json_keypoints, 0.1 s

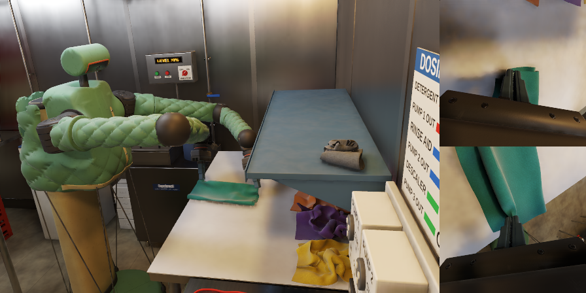R 554 59 957, 11 -44 -89, -18 -89 42, 2. L 818 24 951, 27 -46 -85, -27 -88 39, 3. Base. Camera 1104 -1336 1646, -29 89 -34, 96 28 -8
{"right": {"points": [540.9, 111.6, 1064.3, 555.5, 68.8, 952.6, 551.5, 49.3, 961.7]}, "left": {"points": [785.7, 79.1, 1052.9, 814.7, 13.9, 955.7, 820.7, 33.9, 946.8]}, "base": [0.0, 0.0, 0.000]}

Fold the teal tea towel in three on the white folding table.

{"right": {"points": [541.4, 105.0, 1077.6, 555.8, 61.4, 966.3, 552.1, 43.4, 974.6]}, "left": {"points": [785.3, 72.7, 1060.8, 814.9, 6.4, 964.4, 821.8, 28.9, 954.5]}, "base": [-0.2, 0.0, 0.000]}
